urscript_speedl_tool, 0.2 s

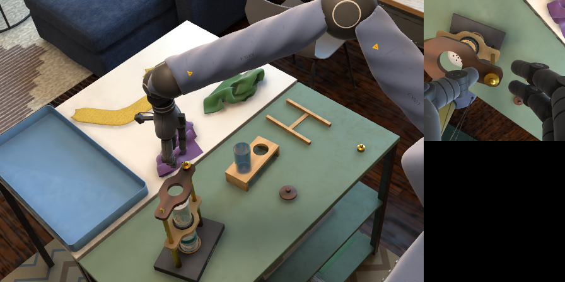R -242 1200 1068, 0 100 0, 14 0 99, 42, tips 0 -33 177, 15 31 178, -15 31 178. Camera 1576, -8 73 67, 99 11 0

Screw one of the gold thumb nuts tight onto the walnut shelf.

speedl(in_tool([-0.049, -0.015, -0.001, 0.01, 0.01, 0.46]), a=5)
rq_move(186)
set_thumb([0.000, 0.000, 0.000])
set_index([0.000, 0.000, 0.000])
set_middle([0.000, 0.000, 0.000])
